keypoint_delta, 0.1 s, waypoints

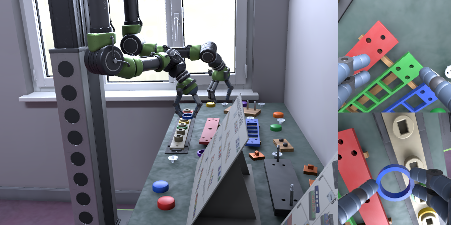R 57 439 1402, -1 100 0, -93 -1 36, 39, tips 0 -29 145, 12 26 146, -12 28 146. L 222 429 1586, -2 100 -1, 88 2 48, 60, tips 0 39 146, 12 -38 146, -12 -38 146. Base. Camera 557, -1 29 96, 100 5 0

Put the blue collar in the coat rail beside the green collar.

R474553521483500505509499498t500513496i500490497m500487496 L562510530511499500498502505t500500500i500499500m500499500 B499499500
